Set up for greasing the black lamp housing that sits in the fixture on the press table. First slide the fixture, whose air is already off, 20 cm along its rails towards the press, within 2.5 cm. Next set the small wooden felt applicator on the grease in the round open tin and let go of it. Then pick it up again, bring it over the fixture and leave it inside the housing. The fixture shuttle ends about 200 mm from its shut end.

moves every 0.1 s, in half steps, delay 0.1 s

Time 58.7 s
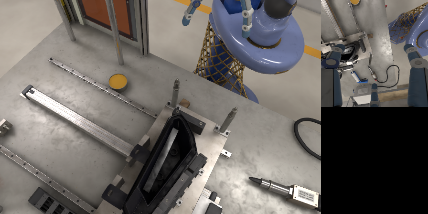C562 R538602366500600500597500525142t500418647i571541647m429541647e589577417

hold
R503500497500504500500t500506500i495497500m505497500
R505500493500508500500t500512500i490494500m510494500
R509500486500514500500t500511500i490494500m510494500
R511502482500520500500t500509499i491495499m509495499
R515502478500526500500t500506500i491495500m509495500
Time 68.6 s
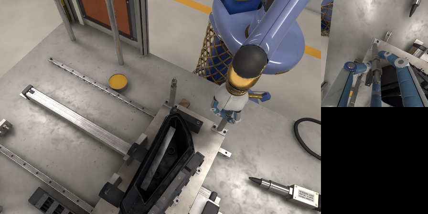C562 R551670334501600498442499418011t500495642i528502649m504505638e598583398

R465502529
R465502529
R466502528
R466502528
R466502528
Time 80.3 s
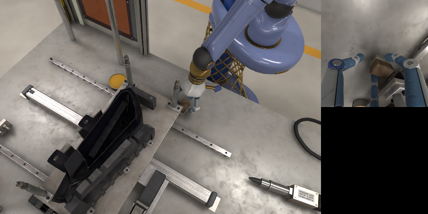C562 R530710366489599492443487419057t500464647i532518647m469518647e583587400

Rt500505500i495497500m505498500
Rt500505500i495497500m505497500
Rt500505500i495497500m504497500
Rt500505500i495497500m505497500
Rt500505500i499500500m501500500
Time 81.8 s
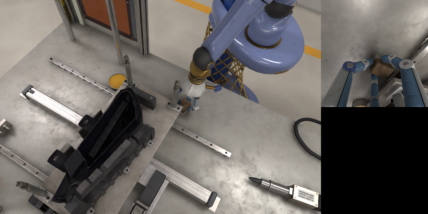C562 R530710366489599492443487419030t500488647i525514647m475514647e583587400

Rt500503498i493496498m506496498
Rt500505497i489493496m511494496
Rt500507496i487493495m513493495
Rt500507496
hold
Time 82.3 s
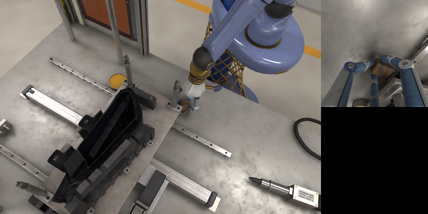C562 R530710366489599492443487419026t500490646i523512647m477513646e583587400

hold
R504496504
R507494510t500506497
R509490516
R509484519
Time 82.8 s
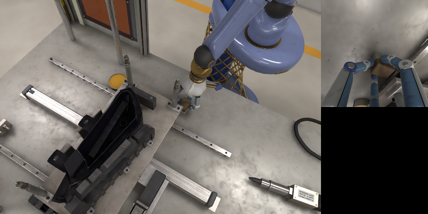C562 R531709368489599492443487419026t500490645i523513647m477513646e584586402

R503474521
R495468524
R486468523
R482468522
R476470522500498500500i487495495m512495495
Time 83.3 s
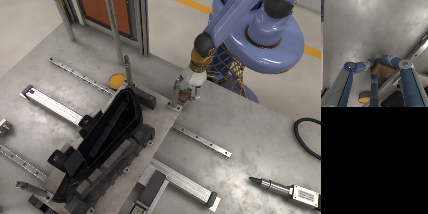C562 R529701374489599492443487419026t500490645i523513647m477513646e587581408

R472472520500496500500
R469476520501494499500
R469478520501494499500
R469480523500494500500
R468480521500494500500
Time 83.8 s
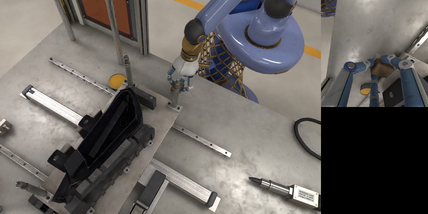C562 R521694380490599491447487416026t500490645i523513647m477513646e585580413

R468482521501492499500
R467484520501492499500
R467484520500492500500
R467486520500492500500
R465488521501492499500t500505498m513496496
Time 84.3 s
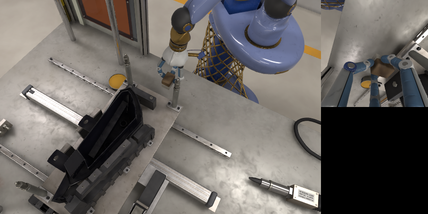C562 R512689386491599491454488412026t500490645i523513647m477513646e580581416

R462488521503492500500
R462488521503490500500
R464490520501490499500
R461492519501490499500
R462492518501490499500i486496495m513495495
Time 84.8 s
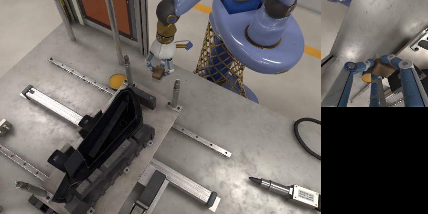C562 R501687392494600492462491408026t500490646i523513647m477513647e574584417

R464492517501488499500
R461492517501488499500
R461494517503488500500
R461496517503486500500
R461496517500486500500
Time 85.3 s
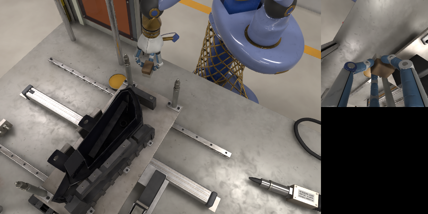C562 R491685396496600494473493404026t500490646i523513647m477513647e566589418

R460498515500486500500
R460498512503486500500
R460500509503486500500
R459502508501484499500
R456502508501484499500
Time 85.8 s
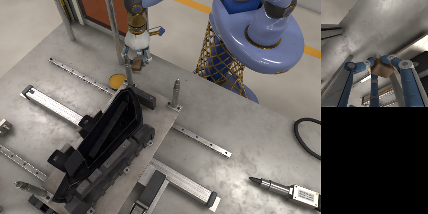C562 R480685400498600495487495401026t500490646i523513647m477513647e557597420

R457502504503484500500
R457502501501484501500
R458504498501482501500
R458506498501482501500
R459510497499484501500
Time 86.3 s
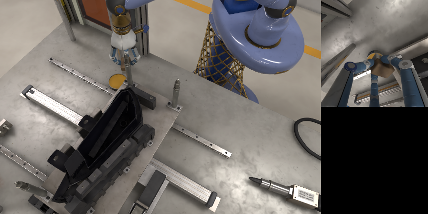C562 R468686400499600497504497400026t500490646i523513647m477513647e547611420

R462516494497484500500
R466522490496486501500
R472528487493488504500
R481530491493492504500t500504498m514496494
R486532494494494503500
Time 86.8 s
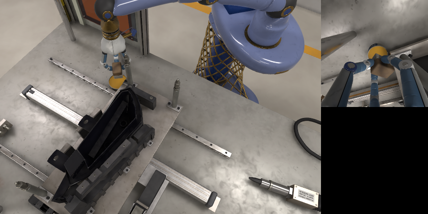C562 R459692397499600492516492402026t500490646i523513647m477513646e540625421

R492530494496496501500
R497526497
R499520499499498501500
R499516499
R499512499
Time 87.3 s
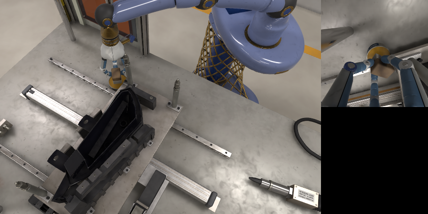C562 R458699396498599490519490402026t500490646i523513647m477513646e538629422

R500508500
R500504500
hold
hold
Ri486495494m513497495
R503500500
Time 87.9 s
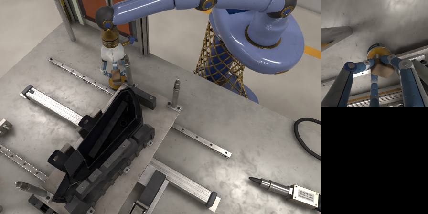C562 R458700396498599490519490402026t500490646i523513647m477513646e538629422

R503504500499502499500
R500506500497504500500
R499508501
R501504501499504501500
R503506500
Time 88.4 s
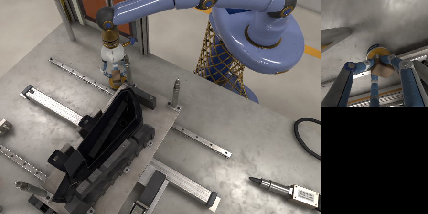C562 R458702396498599489516489402026t500490646i523513646m477513646e539628422

R500504500500502500500
R500504500
R500504500
R500504500
R500500500t500503499i486496495
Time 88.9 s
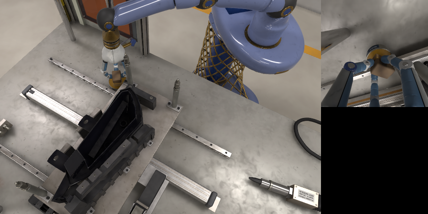C562 R458703396498599488515489402026t500490646i523513646m477513646e538628422

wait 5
Ri487496495m512497496
Rt500501499i494498498m506499498
Rt500499500i501500500m499500500
hold
Rt500498500i501501500m499501500
Rt500498500i501501500m499501500
Rt500496500i503502500m497502500
Rt500485500i508505500m492505500
Rt500478500i512507500m488507500
Ri508505500m491505500
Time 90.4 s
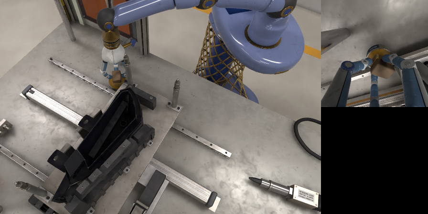C562 R458703396498599489515489402045t500478646i530517647m470517646e538628422

Rt500490500i503502500m496502500
Ri499500500m501500500
Ri497499500m503499500
Ri496498500m504498500
Rm504498500
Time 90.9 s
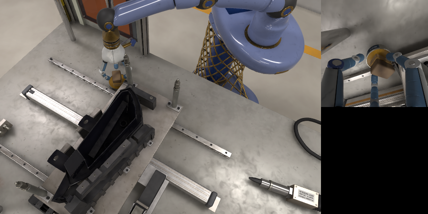C562 R458703396498599489515489402060t500464646i533519647m466520646e538628422

hold
hold
hold
R500492500t500495500i504502500m496502500
R501486501t500490500i508505500m491505500
R501482501
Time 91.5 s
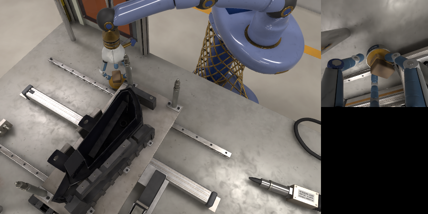C562 R458702396498599489515489402061t500461646i533519647m467519646e539628422

R501480499i505503500m495503500
R501478499500496500500
R504476499500492500500
R504480496499488501500
R506486495499484501500
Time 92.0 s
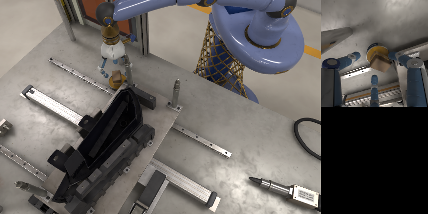C562 R459696396498599488519489402075t500454646i539523647m460523646e540625422

R507488493499478501500
R507492493499474501500
R509496495499474501500
R510498493500474503500
R509502492500474503500
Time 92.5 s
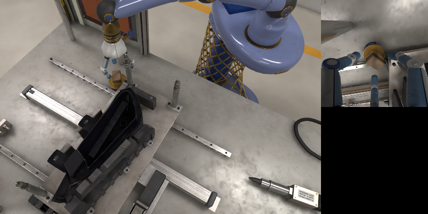C562 R461694394499599487540488409076t500454646i539523647m460523646e541622423

R509504492499476501500
R504504496500486500500
R501500499
hold
hold
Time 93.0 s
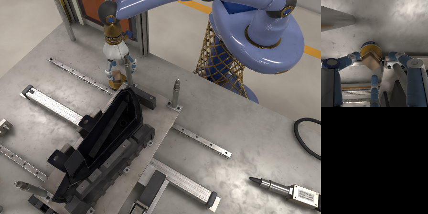C562 R463695393500599487553489416076t500454646i539523647m460523646e541621422

Ri506503500
hold
Ri506504500
Ri505503500
Ri504503500
Ri504502500
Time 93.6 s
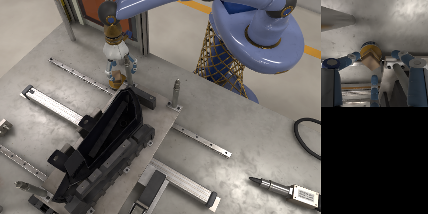C562 R463695393500599487553489416081t500454646i547527647m460523646e541621422

hold
hold
Ri502501500
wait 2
R501502499500494500500
R504504496499490501500
R504506496499488501500
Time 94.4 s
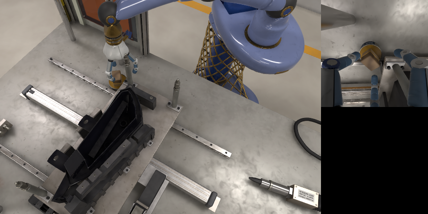C562 R463695393500599486556488418084t500454646i551529647m460523646e541621423

R504508496500488500500
R503514497500492500500
R501514499500494500500
R501512501
R500512500
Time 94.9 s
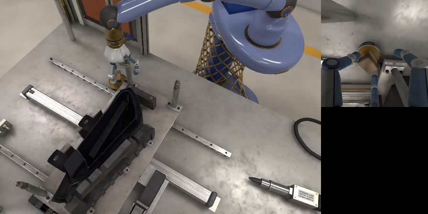C562 R464699392501599486562488422084t500454646i551529647m460523646e541622422

R501512499
R501510499
R500506500
hold
R500502500
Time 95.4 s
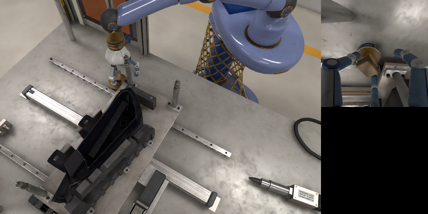C562 R464701392501599486562488422084t500454646i551529647m460523646e540623422

hold
R500500500
hold
Rt500505500i505503499m503498500
Ri501500500
Ri500500501m503498500
Rm502499500
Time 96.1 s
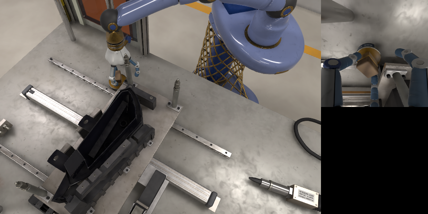C562 R464701392501599486562488422081t500459646i553530647m463521646e540623422

hold
Ri501501500
Ri501501500
hold
Ri501501500
hold
hold
Ri501500500
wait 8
Rt500502501m502499501
hold
Rt500502501m502499501
Rt500503501m502499501
Rt500504500m503498500
Rt500504500m503498500
Rt500505500m503498500
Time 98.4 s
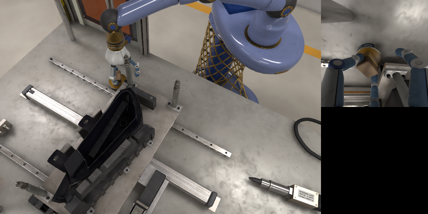C562 R464701392501599486562488422075t500464648i554531647m467519648e540623422

Rm503498500
hold
Rt500502500m503497500
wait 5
R500502500
hold
hold
Ri505503499
Ri501501501
hold
Ri500500501
hold
Ri502501500
Ri502501500
hold
hold
R500500500i503502500
R500498500
Ri503502500
Ri503502500
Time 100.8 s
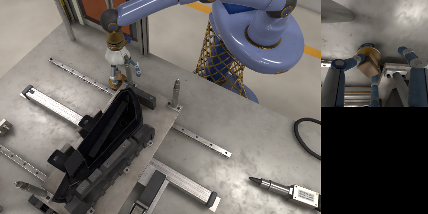C562 R464701392501599486562488422080t500465648i562536648m468520649e540623422

Ri503502500
Ri503502500
Ri504502500
Ri504502499
Ri504502499
Ri504502499
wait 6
Rt500508500m507495499
hold
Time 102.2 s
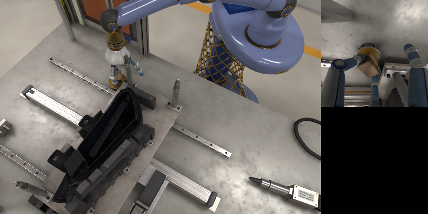C562 R464701392501599486562488422087t500466649i571541647m468520649e540623422

Rm506494499
hold
hold
Rm506492498
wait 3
R500496500
R500484500e501480499
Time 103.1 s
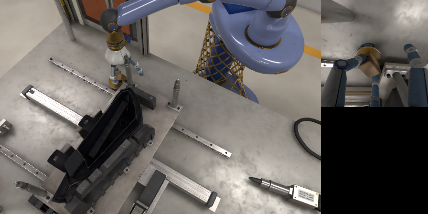C562 R464701392501599486562489422086t500467649i571541647m469521649e540623422

R500468500e501462499
R500456500e501452501
R500448500e501450501
R500442500e503448500
R500446500e503450500
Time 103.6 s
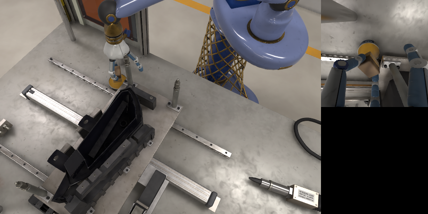C562 R464690392501599486562488422086t500467650i571541647m469521649e541610422

R500454500e501454501
R500462500e500458500
R500476500e500468500
Re501486499
hold
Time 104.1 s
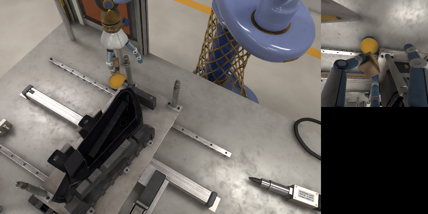C562 R464680392501599486562488422086t500467650i571541647m469521649e540601422

hold
hold
hold
R500492500501500501500
R500484500
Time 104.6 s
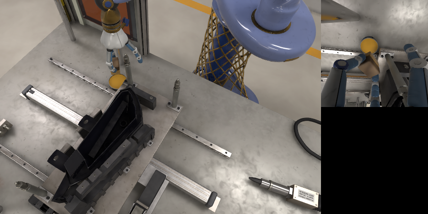C562 R464679392501599487562489422086t500467650i571541647m469521649e541601422

R501476499501500501500
R501468499
R503460500503502503500
R503454500
R503452497503502503500
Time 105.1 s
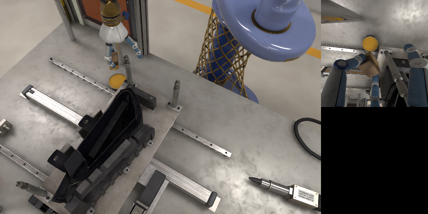C562 R464670392498599488561491421086t500467650i571541647m469521649e543596422

R504452496503504503500
R506452495498504504500
R505452493496506504500
R503454492494508505500
R503456486491510508500
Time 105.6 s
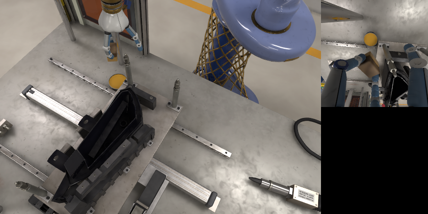C562 R465657390493599486557493418086t500467650i571541647m469521649e547588422

R505456482491512508500
R505458476490514507500
R504466466491514505500
R506474462491512502500
R506480459493512501500
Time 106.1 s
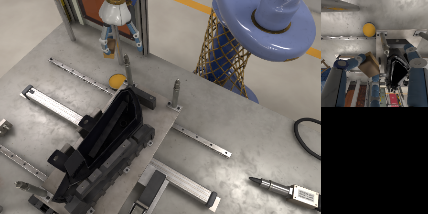C562 R466647382486597479547488413086t500467650i571541647m469521649e553580421

R503484456493512501500
R504486453493512501500
R505490455492512500500
R505492455492510500500
R506494454494510500500
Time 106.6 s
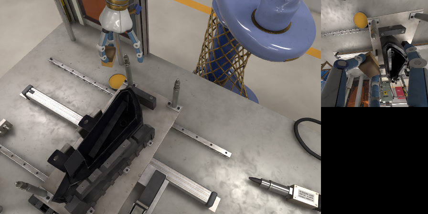C562 R467643370483595474537482409086t500467650i571541647m469521649e554581416

R508496452496512498500
R508498452493512498500
R508500452493510498500
R509500454494510497500
R509502454494510497500
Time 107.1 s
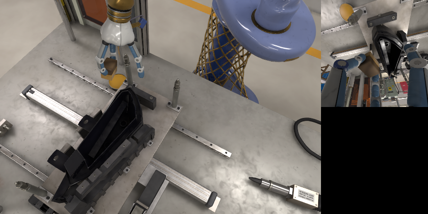C562 R470643356482594472527477406086t500467650i571541647m469521649e554584410

R508500455493510498500
R509502454494510497500
R509502454496510498500
R511502452496508498500
R511504455494508497500
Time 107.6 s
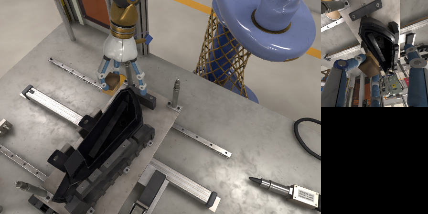C562 R472644343482593469517472406086t500467650i571541647m469521649e554589404

R511508455494510497500
R512512457497510497500
R513520461497508497500
R510528466497508497500
R508536473499506499500
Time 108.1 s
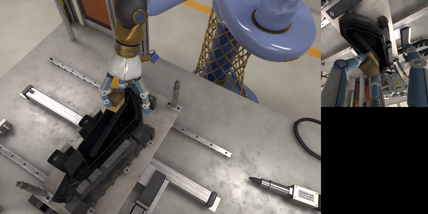C562 R475649332482593468508469405086t500467650i571541647m469521649e554596398

R508538479500504497500
R506538486
R503538492
R503534494500500500500
R503528497
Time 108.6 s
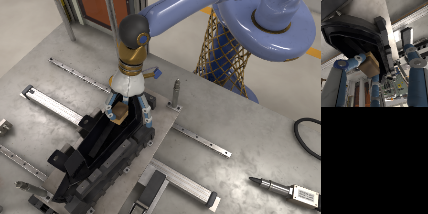C562 R477659329483593469506469405086t500467650i571541647m469521649e554599396

R501524499
R500520500
R500514500
R500510500
hold
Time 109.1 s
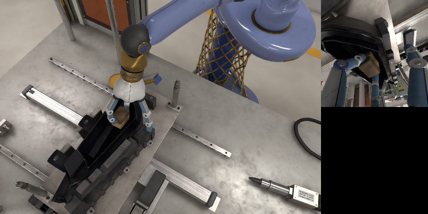C562 R477664328483593469506469405086t500467650i571541647m469521649e554600395

hold
R500498500501502499500
hold
hold
hold
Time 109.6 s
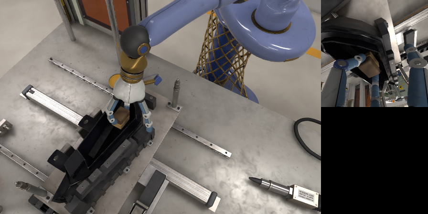C562 R477664328483594470505470405086t500467650i571541647m469521649e554601395

R501502501
R500508500
R500508500
R500510500
R503510500
R501510499
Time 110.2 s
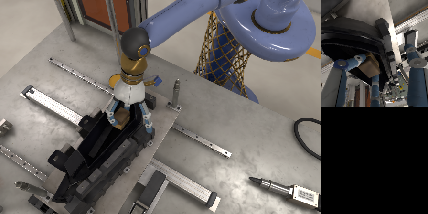C562 R477667328483594469505470405086t500467650i571541647m469521649e554601395

R500510500
R500510500
R500510500
R500510500501498501500
R499512499
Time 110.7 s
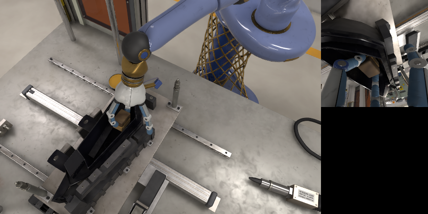C562 R477670328483594470505470405086t500467650i571541647m469521649e554602395

R499512499
R499510499501500499500
R499508499
R499508499
R499508499501498501500
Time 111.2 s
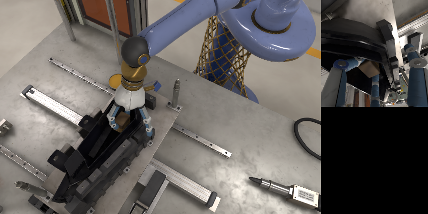C562 R477673328483594471506471404086t500467650i571541647m469521649e553605394

R499508499
R499508499
R499506501501500499500
R499506501
R499506499500498500500
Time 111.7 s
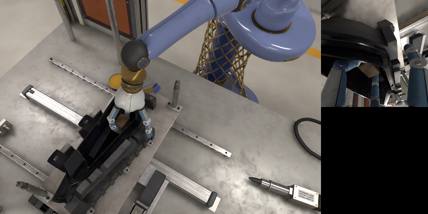C562 R476675328484594472506472404086t500467650i571541647m469521649e552608393

R499506499
R499506499
R499504499501500501500
R500504500
R500506500
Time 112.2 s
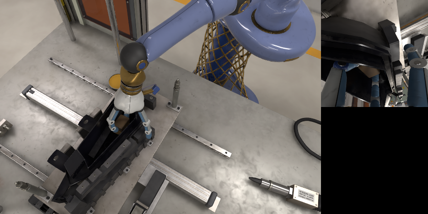C562 R476677327483594472508473404086t500467650i571541647m469521649e552610393

hold
R500504500
R500506500
R500500500
R500498500
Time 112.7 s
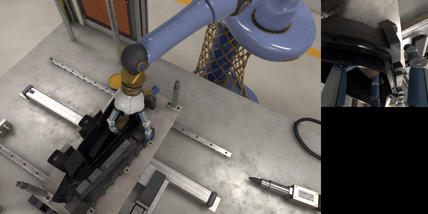C562 R476677327483594472508473404085t500468649i571541647m468521649e552610393

hold
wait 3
Rt500492499m493504500
Rt500493499m491505501
Rt500493499m491506501
Rt500492499m493504500
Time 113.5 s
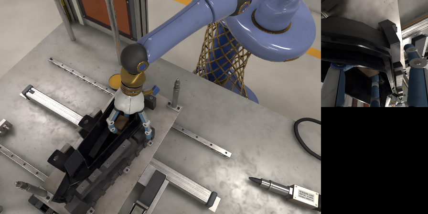C562 R476677327483594472507473404095t500462649i571541647m462525649e552610393

Rt500496499m496501498
Rt500500499m496500498
Rt500503499
Rt500503500m499499499
Rt500502500
